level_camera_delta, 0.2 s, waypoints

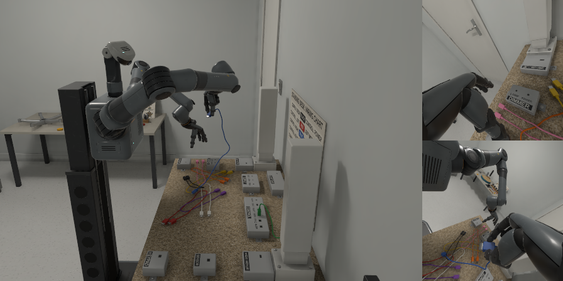R -2 380 1450, 2 100 5, -34 -4 94, 6, tips 17 30 123, 25 60 125, 6 45 63, -13 42 57. L -77 661 1814, 9 99 -6, -58 0 -81, 96, tips 17 13 122, 29 -106 123, 6 -107 125, -18 -107 121. Base. Camera 808, 0 34 94, 100 0 0

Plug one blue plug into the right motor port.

R499501500500500500494t504516495i499484494m500500500r500499500 L500500500 B500500500
